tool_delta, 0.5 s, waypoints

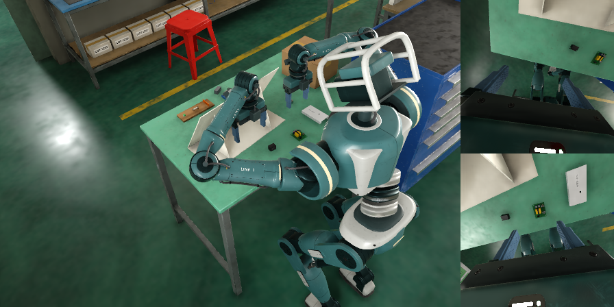R 181 952 1193, 1 100 0, 83 0 56, 76. L -12 901 977, 0 100 0, 78 0 62, 110. Base. Camera 1943, -7 72 69, 100 9 0

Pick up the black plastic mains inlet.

R495415551501500507486 L503440509500500500500 B500500500
